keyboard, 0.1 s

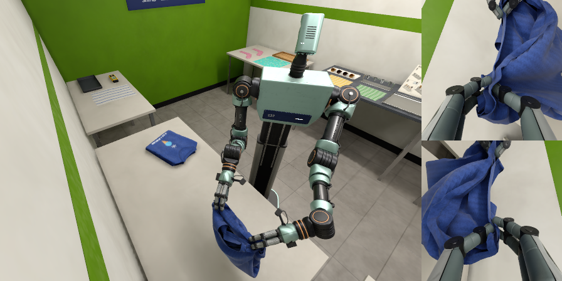R 35 712 400, -25 44 -86, -31 -88 -36, 0, tips 0 -4 142, 12 9 146, -12 9 146. L 148 713 265, -93 34 -12, 27 88 38, 0, tips 0 7 143, 12 -7 145, -12 -8 146. Base. Camera 1895, 0 67 75, 100 0 0

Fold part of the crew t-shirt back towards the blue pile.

L> thumb 0 -1 0 B 1 7 -2.4
